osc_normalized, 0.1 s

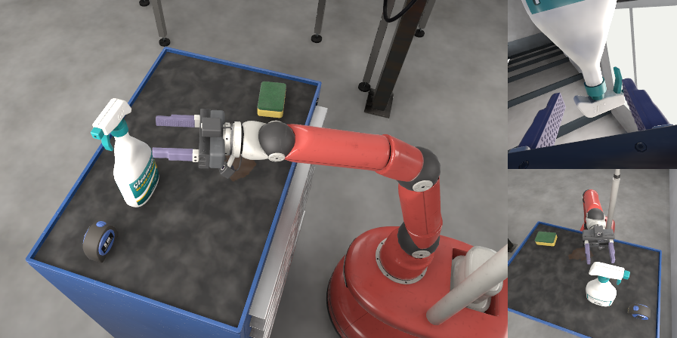R 684 232 1146, 93 35 12, -35 94 -1, 66. Camera 362 660 1787, 17 -53 -83, -95 -31 0

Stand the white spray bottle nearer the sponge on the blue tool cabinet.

[0.057, 0.018, -0.004, 0.000, 0.000, 0.000, -0.20]
